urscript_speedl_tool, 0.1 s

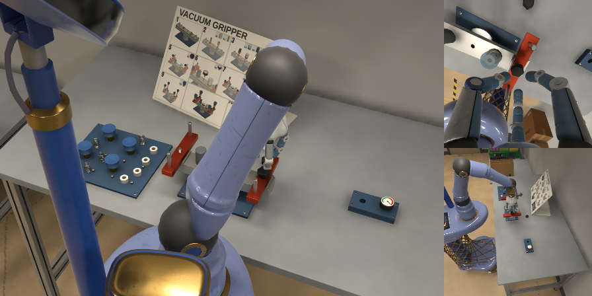R 114 969 1006, 0 100 1, 88 1 -47, 31, tips 0 -24 146, 21 11 147, -20 12 146. Base. Camera 1145, 1 68 73, 100 -1 0

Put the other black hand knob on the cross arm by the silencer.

speedl(in_tool([0.001, 0.001, -0.003, 0.00, 0.00, 0.00]), a=5)
rq_move(198)
set_thumb([0.000, 0.000, 0.000])
set_index([0.000, 0.000, 0.000])
set_middle([0.000, 0.000, 0.000])
set_base([0.000, 0.000, 0.00])
